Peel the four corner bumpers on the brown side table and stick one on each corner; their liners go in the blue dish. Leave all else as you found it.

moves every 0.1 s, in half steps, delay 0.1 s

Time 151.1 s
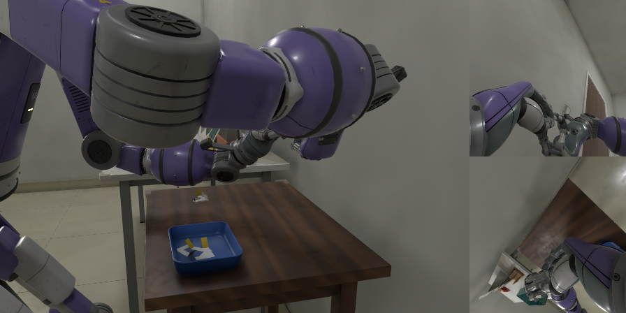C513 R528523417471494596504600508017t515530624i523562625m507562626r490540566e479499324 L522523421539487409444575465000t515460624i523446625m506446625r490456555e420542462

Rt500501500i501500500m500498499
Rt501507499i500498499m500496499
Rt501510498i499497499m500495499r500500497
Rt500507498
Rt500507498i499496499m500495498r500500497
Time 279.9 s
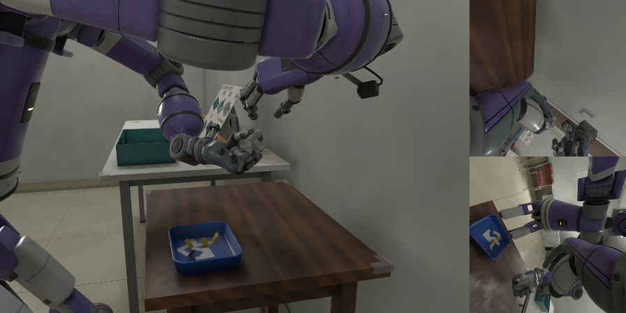C513 R510516414482565574402490485030t515525625i524569625m507570625r490540566e491484335 L506529431535435433431433529000t515460624i524447625m506447624r490457556e445496516

R493524529502500500500
R497514518
hold
hold
hold
hold
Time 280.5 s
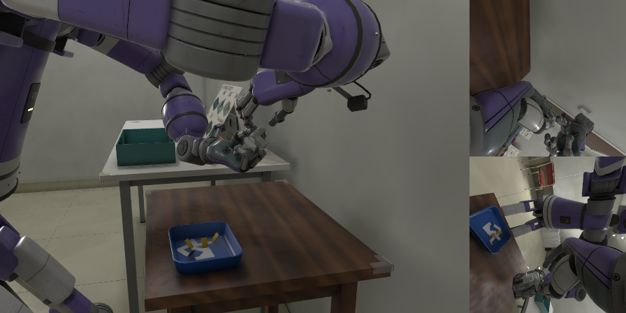C513 R509520420482565574402490484030t515525625i524569625m507570625r490540566e492487339 L507528431532433433430436532000t515460624i524447625m506447624r490457556e447496516

R495514503499498496500
R492528509500498490500
R492532513502498490500
R494526513501500494500
R495520515
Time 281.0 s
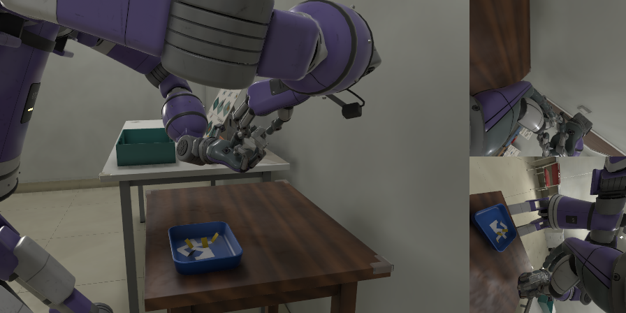C513 R508526422485565574402496483030t515525625i524569625m507570625r490540566e492488339 L507528431532433433430436532000t515460624i524447625m506447624r490457556e447496516

R495516515500500498500
R498510510
hold
hold
hold
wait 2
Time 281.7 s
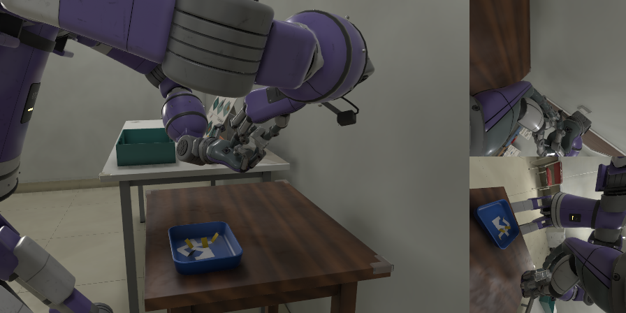C513 R507528424485565574401497483030t515525625i524569625m507570625r490540566e492490341 L507528431532433433430436532000t515460624i524447625m506447624r490457556e447496516

R500498500
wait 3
Rt500507500i500495500m500495500
Lm500506497
Rt500507500i500495500m500495500
Rt500506500i500495500m500495500
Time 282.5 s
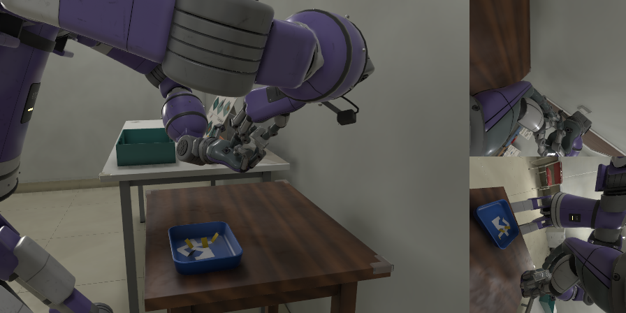C513 R507528424485565574401497483021t515529625i524566625m507566625r490540566e492490341 L507528431532433433430436532000t515460624i524447625m506447624r490457556e447496516

Rt500503500i500495500m500495500
Rt500500499i500499500m500495500
Rt500506498i500498499m500498499
Rt501513496i499496498m499497498r500500498
Rt501514496i499495498r500500497
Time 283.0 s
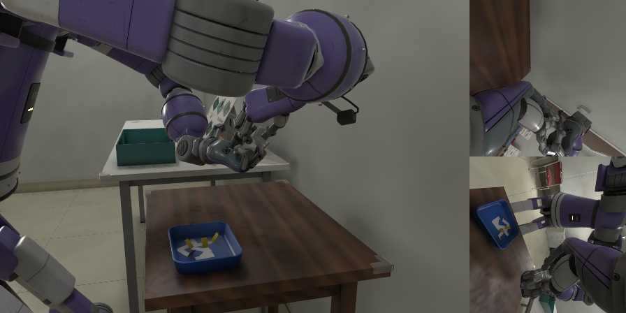C513 R507528424485565574401497483016t515531625i524563626m507562626r490540566e492490341 L507528431532433433430436531000t515460624i524447625m507446624r490457556e447496516

Rt501512497m500496498
Rr500500497
Rt501510497r500500497
hold
Rr500500497
